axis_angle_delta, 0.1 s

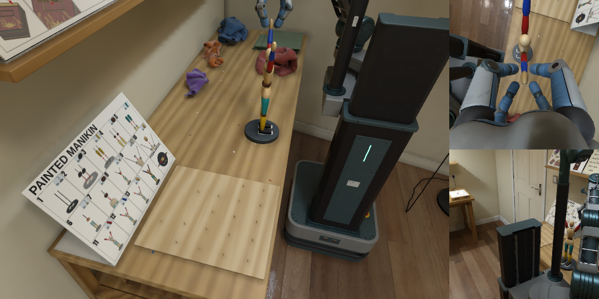R -138 428 406, -36 -5 -93, 47 85 -23, 38, tips 0 -28 157, 29 0 158, 0 29 158, -28 0 157. Base. Camera -1146 303 758, 70 20 -68, 28 -96 0

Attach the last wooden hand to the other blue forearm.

position: 0.1 0.1 0.3; gripper: 3.9; thumb: 0.0 -0.1 0.0; index: 0.1 0.0 0.0; middle: 0.0 0.1 0.0; ring: -0.1 0.0 0.0
